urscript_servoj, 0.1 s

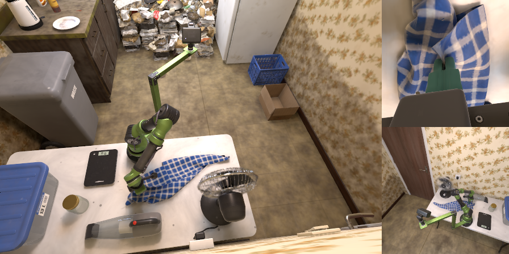R joints -36 41 -91 138 28 69 2, 186 -164 816, -8 3 -100, -95 31 9, 3. Camera 534 -223 1819, -32 44 -84, 78 62 3
servoj([-0.6342, 0.7216, -1.5832, 2.4002, 0.4859, 1.1992, 0.0366])
rq_move(248)

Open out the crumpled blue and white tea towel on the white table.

servoj([-0.6884, 0.7139, -1.6260, 2.4035, 0.4666, 1.2164, 0.0481])
rq_move(242)
